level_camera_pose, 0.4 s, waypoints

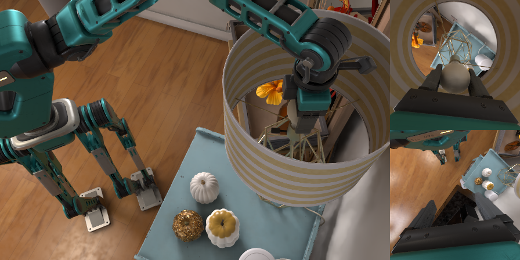R -425 452 271, 0 100 0, 94 0 35, 94. L 143 659 351, 0 100 0, -3 0 -100, 59. Camera 1809, -9 89 44, 99 10 0
R394613318500600500594500535094 L536665338500600500497500400059

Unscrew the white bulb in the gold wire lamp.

L536664338500600500571500430055
